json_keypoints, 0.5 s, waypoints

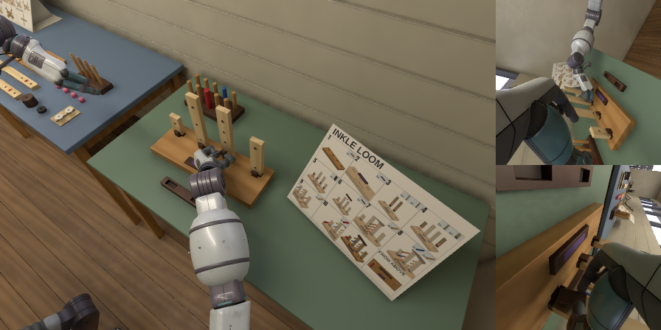R 863 85 860, 88 22 -41, -30 94 -15, 9, tips 25 36 134, 26 75 136, 9 56 79. L 612 429 1080, 58 0 -82, -14 98 -10, 37, tips 21 -19 153, 21 -97 155, 9 -54 93. Base. Camera 545 -456 1637, 36 46 -81, 76 -65 -3
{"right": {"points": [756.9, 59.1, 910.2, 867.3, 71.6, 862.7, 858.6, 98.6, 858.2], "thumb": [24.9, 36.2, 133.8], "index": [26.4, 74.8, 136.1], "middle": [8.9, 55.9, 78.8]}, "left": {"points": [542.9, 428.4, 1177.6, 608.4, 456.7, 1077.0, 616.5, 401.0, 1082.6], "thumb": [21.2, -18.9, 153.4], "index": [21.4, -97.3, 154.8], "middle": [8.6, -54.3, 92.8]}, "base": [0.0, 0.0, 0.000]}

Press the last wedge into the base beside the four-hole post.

{"right": {"points": [760.2, 61.0, 900.4, 868.7, 77.9, 851.0, 862.6, 96.7, 848.1], "thumb": [25.1, 44.7, 130.8], "index": [27.4, 67.6, 132.3], "middle": [8.9, 55.9, 78.9]}, "left": {"points": [542.9, 428.3, 1177.8, 608.4, 456.5, 1077.2, 616.5, 400.9, 1082.7], "thumb": [21.2, -19.0, 153.4], "index": [21.4, -97.2, 154.8], "middle": [8.6, -54.5, 92.5]}}
